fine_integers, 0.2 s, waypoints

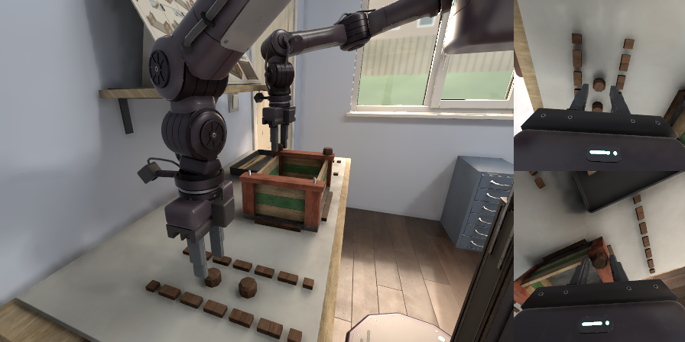R 522 19 138, 0 0 -100, -24 -97 0, 38. L 468 458 57, 0 0 -100, 9 -100 0, 40. Camera 250 702 323, 43 -83 -34, -89 -45 -3
52229,1861,13823,-31182,3787,-38,3782,46808,45782,5669,-31340,-1384,36,3973

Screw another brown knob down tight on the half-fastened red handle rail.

52273,1949,13753,-30742,-6445,-17,3782,46805,45771,5683,-31379,-1297,68,3973
